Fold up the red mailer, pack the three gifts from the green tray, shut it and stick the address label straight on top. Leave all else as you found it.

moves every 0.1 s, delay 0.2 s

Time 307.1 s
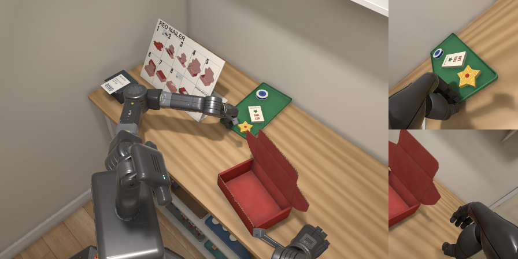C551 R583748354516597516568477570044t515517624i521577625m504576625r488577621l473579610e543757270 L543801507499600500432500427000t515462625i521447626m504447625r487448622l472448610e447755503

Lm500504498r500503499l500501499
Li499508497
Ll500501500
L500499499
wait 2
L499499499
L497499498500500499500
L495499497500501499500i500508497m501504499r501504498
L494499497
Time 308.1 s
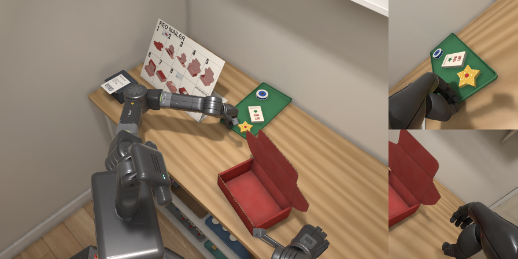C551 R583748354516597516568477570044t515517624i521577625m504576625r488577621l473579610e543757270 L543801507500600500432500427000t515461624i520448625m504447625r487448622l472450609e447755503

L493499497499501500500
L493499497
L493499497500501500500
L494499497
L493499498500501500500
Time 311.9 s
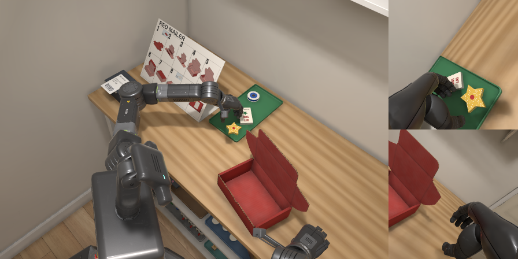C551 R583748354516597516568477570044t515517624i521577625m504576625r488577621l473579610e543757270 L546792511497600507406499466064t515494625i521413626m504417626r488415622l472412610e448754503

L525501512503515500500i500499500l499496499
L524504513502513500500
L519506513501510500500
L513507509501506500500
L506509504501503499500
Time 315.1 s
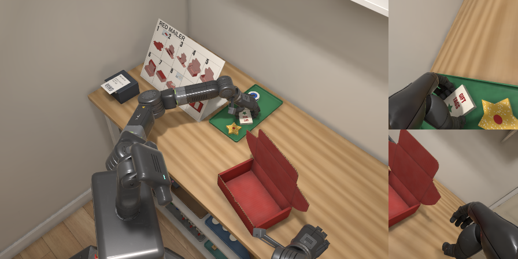C551 R583748354516597516568477570044t515517624i521577625m504576625r488577621l473579610e543757270 L562801520499599512400500495051t516488625i521423625m504423625r488424621l473427609e462760501

hold
L499497498
L499493497
L500487497
L499482497501500500500
L497480493
L494480488
L490479482500501500500t499482497m500508498r500501500
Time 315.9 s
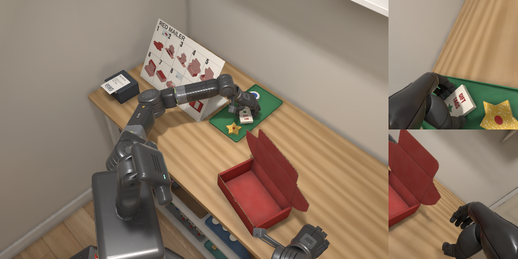C551 R583748354516597516568477570044t515517624i521577625m504576625r488577621l473579610e543757270 L561796519499599513400499495051t516488625i521423625m504423626r488425621l473427609e461759501

L485479478500503500500
L480482476499505500500
L476487474499506500500
L474489473500507501500
L473489473500507501500
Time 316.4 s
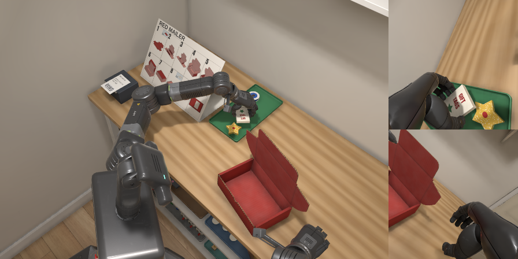C551 R583748354516597516568477570044t515517624i521577625m504576625r488577621l473579610e543757270 L554786509500599512400500500051t515488624i521423625m504423626r487425621l473427609e453755503

L474490474500507500500
L473491473499508500500
L473490473499508500500
L474490473499507500500
L475490472500507500500
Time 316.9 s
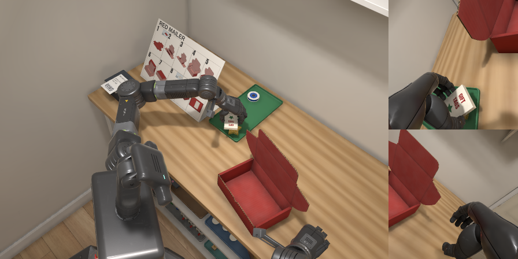C551 R583748354516597516568477570044t515517624i521577625m504576625r488577621l473579610e543757270 L541782495501599513401499513051t515488624i521423625m504423626r487425621l473427609e439748503

L477491471500508501500
L486492468499510501500
L495492464499512500500
L500493462500512500500
L500493463500512500500
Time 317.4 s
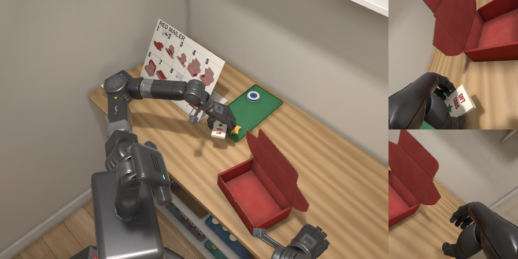C551 R583748354516597516568477570044t515517624i521577625m504576625r488577621l473579610e543757270 L530778480503599512404499528051t515488624i521423625m504423626r487425621l473427609e433743503

L500494462500512500500
L500494463500512500500
L503495463499512500500e527511501
L508496464499512500500
L513497466500511500500
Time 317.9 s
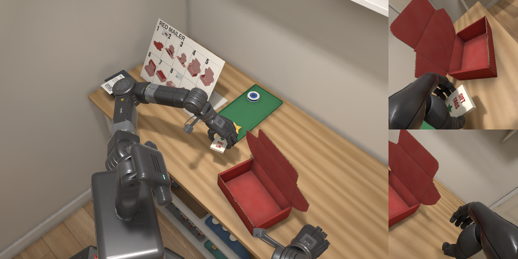C551 R583748354516597516568477570044t515517624i521577625m504576625r488577621l473579610e543757270 L531776463505599512411499546051t515488624i521423625m504423626r487425621l473427609e441748504

L515498467500511500500
L517499467500511500500
L517499467500511500500
L518498466500511500500
L518499466500511500500
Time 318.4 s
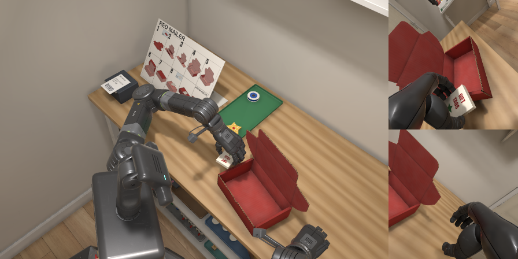C551 R583748354516597516568477570044t515517624i521577625m504576625r488577621l473579610e544757271 L537775445507599510423499563051t515488624i521423625m504423626r487425621l473427609e460755502

L518500467500510500500
L518502468500510500500
L519506470500508499500
L520511473499506499500e525506484
L518516478499505499500
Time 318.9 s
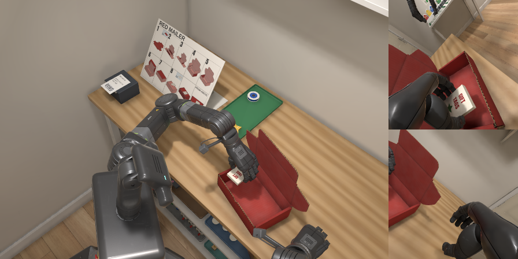C551 R583748353516597516568477570044t515517624i521577625m504576625r488577621l473579610e544757271 L547775428508599509436499577051t515488624i521423625m504423626r487425621l473427609e482760494

L515521483500504499500
L510529490t501482498i499510498
L506532496
L503529500
L501523500
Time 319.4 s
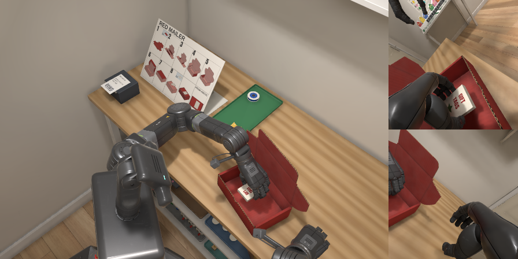C551 R583748353516597516568477570044t515517624i521577625m504576625r488577621l473579610e543757270 L556787417509599508443499582050t515488624i521423625m504423626r487425621l473427609e490767487

L500518500
L499515500
L499511500
L499509500
L499505500
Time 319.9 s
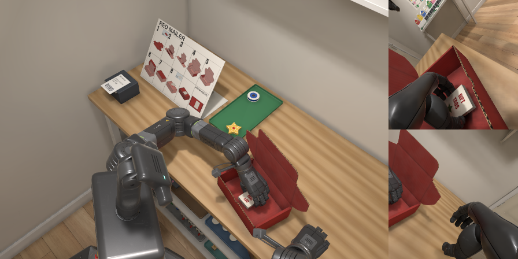C551 R583748353516597516568477570044t515517624i521577625m504576625r488577621l473579610e543756270 L557798417510599508443499582050t515488624i520423625m504423625r487425621l473427609e488772487

L499503500
hold
hold
hold
L499500500500500501500t500490499i500505499m500504499
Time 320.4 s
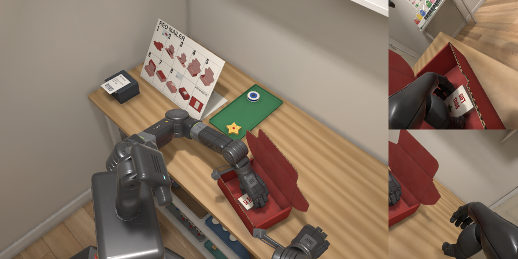C551 R583748353516597516568477570044t515517624i521577625m504576625r488577621l473579610e543756270 L557801417510599508443500582050t515488624i520423625m504423625r487425621l473427609e487773487

Lt499500500i500500501m500501500
Lt500501500i500499500m500499500r500499500l500499500
Lt500501500i500498500m500498500r500498500l500498500
Lt500501500i500497500m500497500r500497500l500497500
Lt500502500i500497500m500497500r500496500l500496500
Lt500505500i500491500m500493500r500490501l501492500
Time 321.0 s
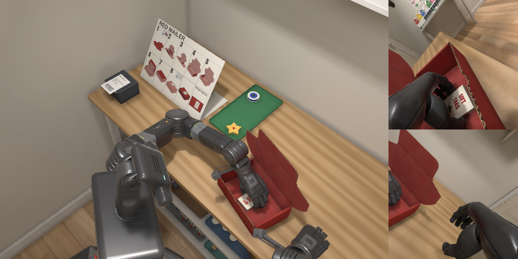C551 R583748353516597516568477570044t515517624i521577625m504576625r488577621l473579610e543757270 L557801417509599507443499582055t515491624i520421625m504421625r487423621l473425609e487773487

Lt500504500i500490500r500490501l500487500
Lt500501500i501490500r500493500
Li501493500
L499498500t500498500
L499496500
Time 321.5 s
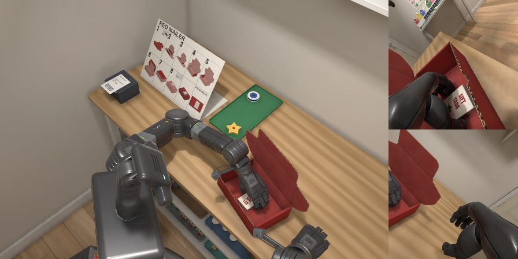C551 R583748353516597516568477570044t515517624i521577625m504576625r488577621l473579610e543757270 L557801417509599507443499582066t515494624i521412625m504414625r487413621l472411609e487773487

L500491500i500499500
L500485500i500503500
L499480500i500504500
L499476500i500504500
L499471499
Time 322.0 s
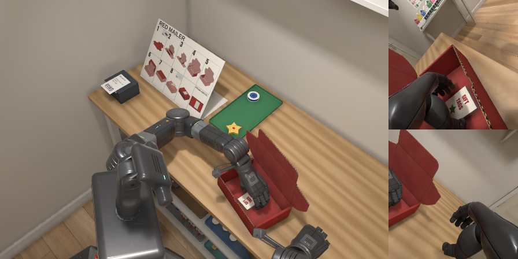C551 R583748353516597516568477570044t515517624i521577625m504576625r488577621l473579610e543757270 L557797417509599507443499582066t515493624i521411625m504414625r487413621l472411609e488771487

L499465500
L494466506500497500500
L485472516499493501500
L477481524499489501500
L476485529499488501500
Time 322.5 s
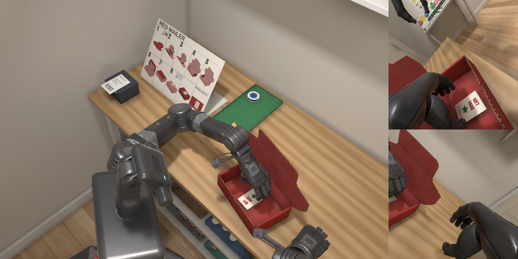C551 R583748353516597516568477570044t515517624i521577625m504576625r488577621l473579610e543756270 L555781419508599507439499579064t515493624i521414625m504414625r487413621l472411609e489764489

L478489530499487501500
L480494533499486501500
L480498534499486501500e461489517
L481499534499486501500
L481499535499486501500
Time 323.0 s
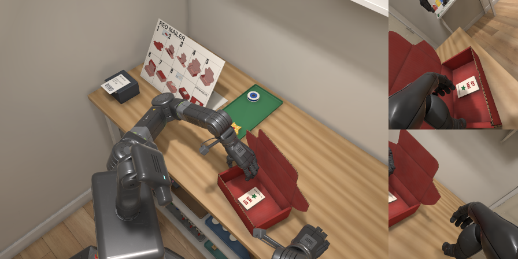C551 R583748353516597516568477570044t515517624i521577625m504576625r488577621l473579610e543757270 L545776434506600507423500564064t515493624i521414625m504414625r487413621l472411609e476760497

L481499535499486501500
L481499534500486501500
L481499534500486501500
L486501535499486501500
L493505537499485500500
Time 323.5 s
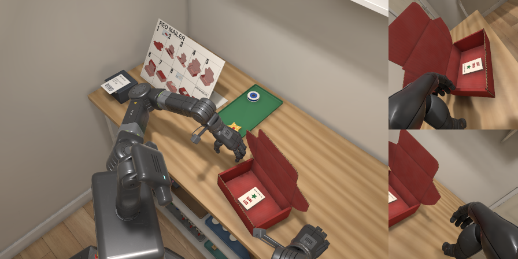C551 R583748354516597516568477570044t515517624i521577625m504576625r488577621l473579610e543757270 L534776454502600507409499541064t515493624i521414625m504414625r487413621l472411609e450752503

L499508538499485500500
L502508539499485500500
L502508538499485500500
L502507537500485499500
L502507537500484499500
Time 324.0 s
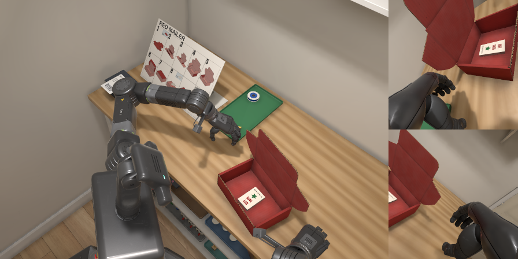C551 R583748354516597516568477570044t515517624i521577625m504576625r488577621l473579610e543757270 L534780474500600504401500515064t515493624i521414625m504414625r487413621l472411609e438747503

L502507538499484499500
L507510536499486500500
L514513531500489500500
L520515526500492500500
L523516524500493499500
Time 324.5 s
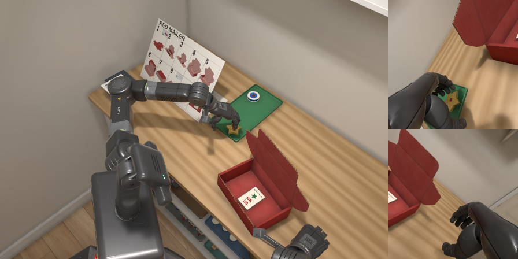C551 R583748354516597516568477570044t515517624i521577625m504576625r488577621l473579610e543757270 L536785491500600503400500491064t515493624i521414625m504414625r487413621l472411609e435745503

L522515521500493499500
L518512518501494500500
L512511512501496500500
L505513504
L501515500e499500500
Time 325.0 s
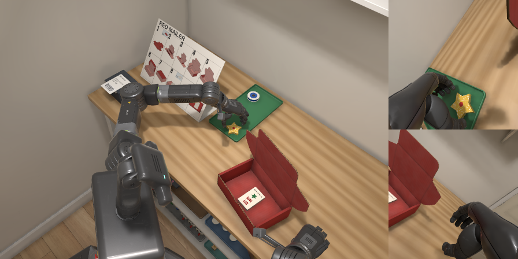C551 R583748354516597516568477570044t515517624i521577625m504576625r488577621l473579610e543757270 L547793503499600502402500479064t515493624i521414625m504414625r487413621l472411609e445753503

L499513499
L499509499
L499506499
L499503499
hold
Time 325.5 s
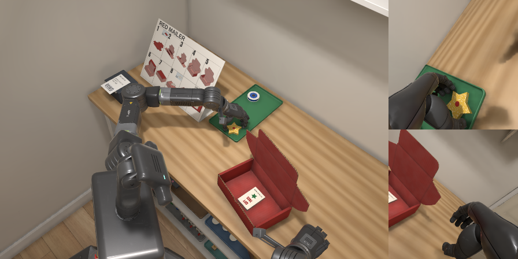C551 R583748354516597516568477570044t515517624i521577625m504576625r488577621l473579610e543757270 L548800504500600503402500478064t515493624i521414625m504414625r487413621l472411609e446754503

hold
hold
Lt500495500i500505500m500505500r500505500l500505500
hold
Lt500495500i500505500m500505500r500505500l500505500
Lt500499500i500501500m501500500r500505500l500505500
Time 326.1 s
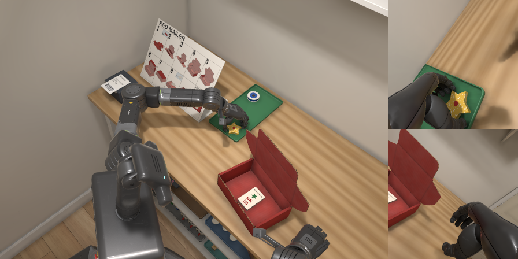C551 R583748354516597516568477570044t515517624i521577625m504576625r488577621l473579610e543757270 L548801504500600503402500478060t515491624i521416625m504416625r487415621l473414609e446755503

Lt500493500i500503500m500501500r500505500
Lt501486499i500506500m500503499
Lt501481498i499509499m500505499
Lt501483498
Lt501483498i499511499m501507499r500502500l500502500
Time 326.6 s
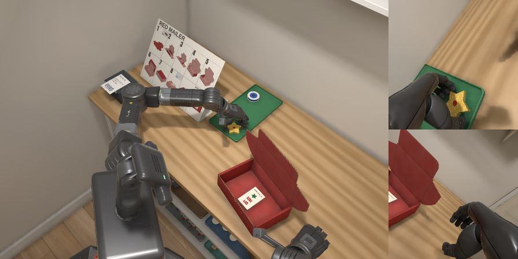C551 R583748354516597516568477570044t515517624i521577625m504576625r488577621l473579610e543757270 L548801504500600503402500478056t515488624i522417625m503417625r487422621l472420609e446755503

Lm501508499
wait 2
L500496499
L499492499
L499487499
L498483498
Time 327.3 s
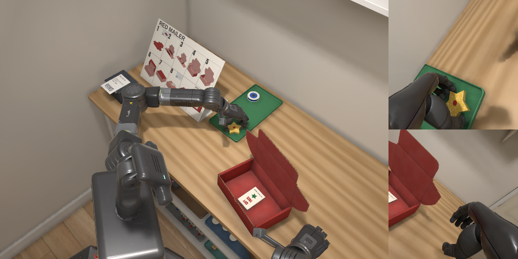C551 R583748354516597516568477570044t515517624i521577625m504576625r488577621l473579610e543757270 L548800504500600503402500478055t516488624i521418625m504418625r487424621l472422609e446755503

L494481494
L488482489500500499500
L483479483
L480476478
L482477471
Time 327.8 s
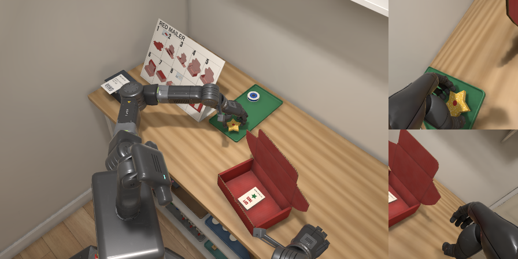C551 R583748354516597516568477570044t515517624i521577625m504576625r488577621l473579610e543757270 L545792501501600503402501478055t516488624i521418625m504418625r487424621l472422609e442751503

L485481466
L486482464
L486483465
L485483464
L486484464
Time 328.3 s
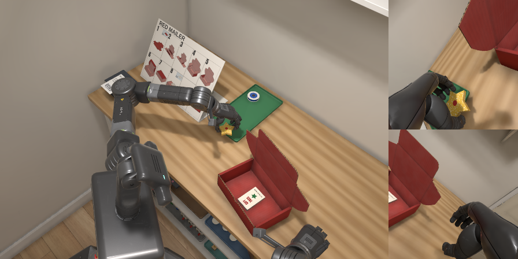C551 R583748354516597516568477570044t515517624i521577625m504576625r488577621l473579610e543757270 L537783487501600503402502478055t516488624i521418625m504418625r487424621l472422609e438747503

L492488462
L498493460
L502496459
L503497458
L504497459e543513495
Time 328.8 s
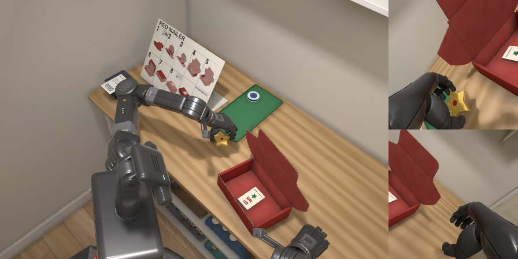C551 R583748354516597516568477570044t515517624i521577625m504576625r488577621l473579610e543757270 L532776468501600503402502478055t516488624i521418625m504418625r487424621l472422609e444749504

L507497459
L513498462t500483498m501507499
L518500462
L521499463
L521499462e549499480
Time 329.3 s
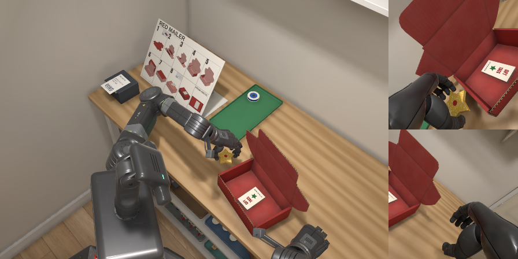C551 R583748353516597516568477570044t515517624i521577625m504576625r488577621l473579610e543756270 L537776445501600503402502478055t515488624i521418625m504418625r487424621l472422609e473758498

L520499463e542488482
L520499464e538482482
L520502465
L521505467e532492478
L522507467e529491478
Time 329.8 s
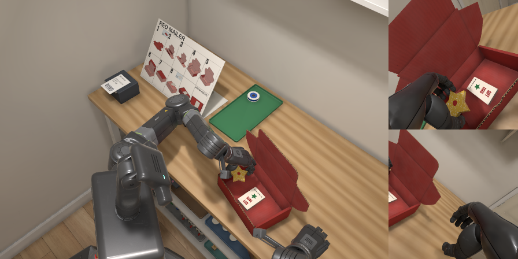C551 R583748353516597516568477570044t515517624i521577625m504576625r488577621l473579610e543756270 L547776428501600503402501478055t515488624i521418625m504418625r487424621l472422609e492755489

L523508468
L522508467
L521511469
L516520477e515508482
L510530486
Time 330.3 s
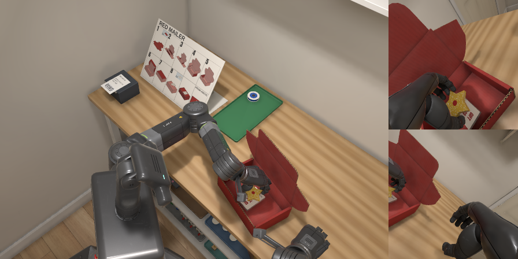C551 R583748353516597516568477570044t515517624i521577625m504576625r488577621l473579610e543756270 L559780409500600503402501478055t515488624i521418625m504418625r487424621l472422609e510753473

L506530493
L504525495
L501520497
L500517499
L499513500
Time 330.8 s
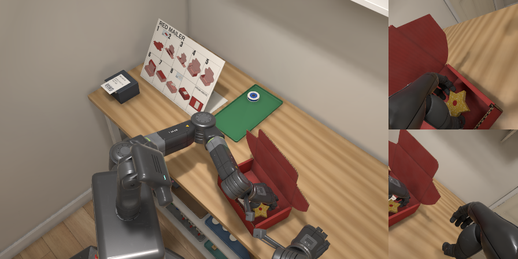C551 R583748353516597516568477570044t515517624i521577625m504576625r488577621l473579610e543756270 L565794402501600503402501478055t515488624i521418625m504418625r487424621l472422609e512760469

L499509501
L499505501
L499503501500500499500
hold
hold
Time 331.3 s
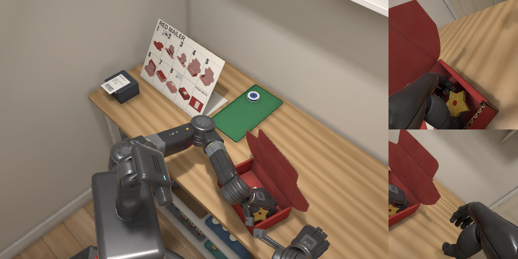C551 R583748353516597516568477570044t515517624i521577625m504576625r488577621l473579610e543756270 L565800402501600503402501478055t515488624i521418625m504418625r487424621l472422609e511763469

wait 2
L499499501
L499499502
hold
L498499501
hold
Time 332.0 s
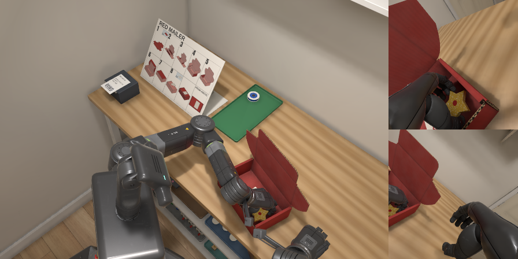C551 R583748353516597516568477570044t515517624i521577625m504576625r488577621l473579610e543756270 L565800402501600503402502478055t515488624i521418625m504418625r487424621l472422609e511763469

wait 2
L499500500t501491500i499505500m500503500
L499501500t500501500i500501500m500501500
Li500499500m500499500r500499500l500499500
L499497501t500501500i500498500m500498500r500498500l500498500
L499490501t500501500i500497500m500497500r500497500l500497500
L499482502t500502500i500497500m500497500r500496500l500496500
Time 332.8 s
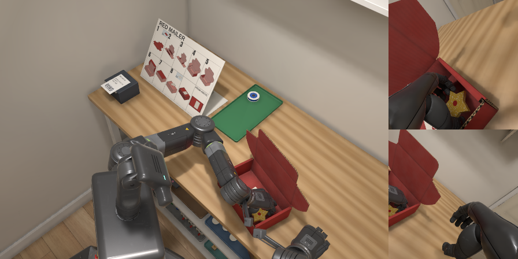C551 R583748353516597516568477570044t515517624i521577625m504576625r488577621l473579610e543756270 L564801402501600503402502478058t515490624i522417625m503417626r487424621l472422609e510763469

L498477503t500508500i500493500m500493500r500488500l501491500e502486503
L496473505t500507500i500495500m501495500r500488500l501491499
L492469509t500505500i499497500
L489468515500501499500t500501500l500496499
L483473523501501498500l500499500
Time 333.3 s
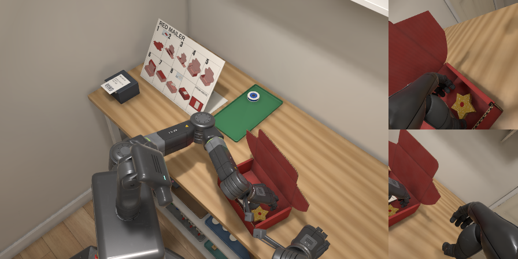C551 R583748353516597516568477570044t515517624i521577625m504576625r488577621l473579610e543756270 L564792403502600503402502478071t515496625i522410625m504410626r487413621l473412609e511758470

L478480530502501497500
L474485532503502497500l500499500e473490529
L474486533
L475491534502500499500
L476496536501498500500
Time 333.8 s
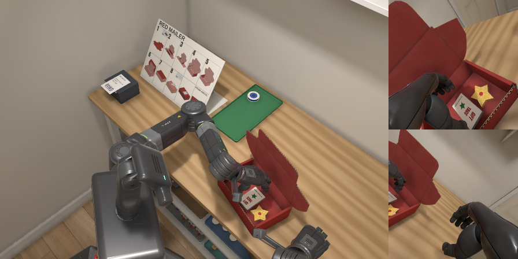C551 R583748353516597516568477570044t515517624i521577625m504576625r488577621l473579610e543756270 L554779417506600506402507481072t515497625i521410625m504410626r487409621l473408608e499751484

L477499536501497500500
L478498537501496500500
L478499537501496501500
L477499537501497501500
L476498537502497501500e450491517
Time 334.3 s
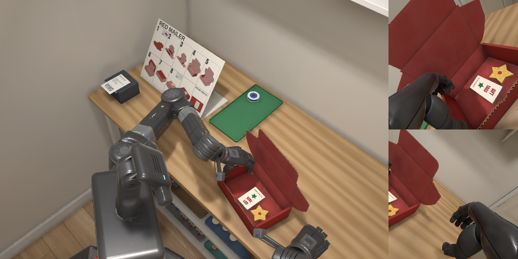C551 R583748353516597516568477570044t515517624i521577625m504576625r488577621l473579610e543757270 L542778436507599508403508476072t515497625i521410625m504410626r487409621l473409608e479751497

L478499537502496500500
L483501538501495501500
L489503539501494501500
L496503540502493501500
L499505541502492501500
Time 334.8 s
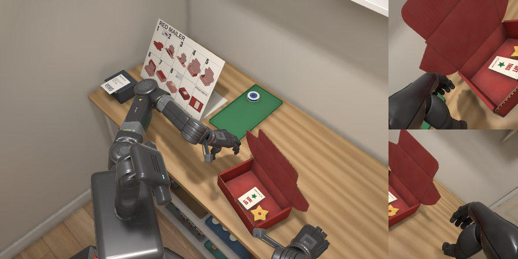C551 R583748353516597516568477570044t515517624i521577625m504576625r488577621l473579610e543756270 L532778456505599510405507470072t515497625i521410625m504410626r487409621l473409608e454747503

L499505541502492502500
L499505542502492502500
L500504542502492501500
L503505541502492501500
L511505539502492500500
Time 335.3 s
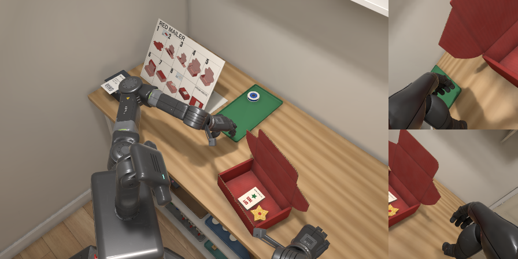C551 R583748354516597516568477570044t515517624i521577625m504576625r488577621l473579610e543756270 L532781476500599514409506458072t515497625i521410625m504410626r487409621l473409608e444746504

L520504536501492500500
L524504534501492500500
L525504533502492499500
L524504533502493499500e521504500
L524503534502493499500
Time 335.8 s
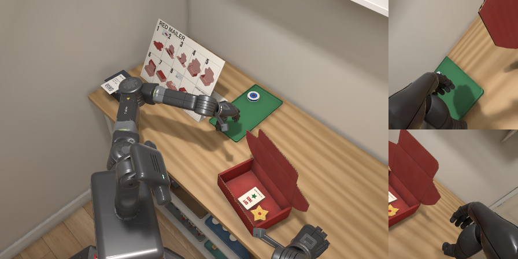C551 R583748354516597516568477570044t515517624i521577625m504576625r488577621l473579610e543756270 L541784498497599515417506445072t515497625i521410625m504410626r487409621l473409608e448748504

L525502535502492499500
L525503535502492499500
L523503534502493500500
L523503534502493500500
L523503534502494499500
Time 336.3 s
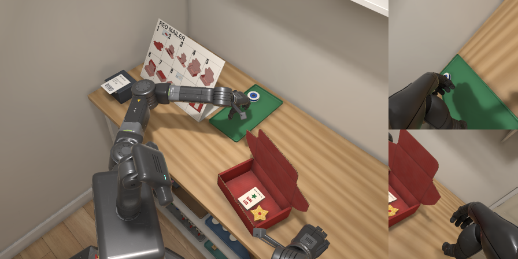C551 R583748354516597516568477570044t515517624i521577625m504576625r488577621l473579610e544757271 L553787515495598517424507435072t515497625i521410625m504410626r487409621l473409608e458750503

L522505535501495499500
L521505536
L520506536501498500500
L520506537501498500500
L520505536
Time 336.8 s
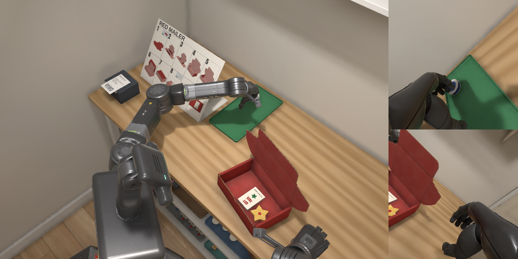C551 R583748354516597516568477570044t515517624i521577625m504576625r488577621l473579610e544757271 L566790536493598517431508428072t515497625i521410625m504410626r487409621l473409608e475752499

L517504531500499499500
L513505523500499500500
L507509513499499501500
L502514504497499502500
L500514500498499502500
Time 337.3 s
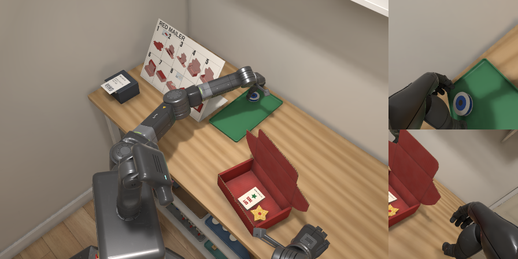C551 R583748354516597516568477570044t515517624i521577625m504576625r488577621l473579610e544757270 L574794552491598516433506426072t515497625i521410625m504410626r487409621l473409608e492752490

L500511498
L499506498
L499504499e502499497
hold
hold
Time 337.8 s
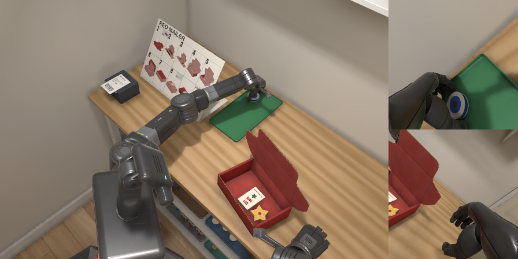C551 R583748354516597516568477570044t515517624i521577625m504576625r488577621l473579610e544757270 L574800552488598514434502425072t515497625i521410625m504410626r487409621l473409608e495753488

hold
hold
hold
L498500498t500496500i500505500m500505500r500506500l500505501
L498499498
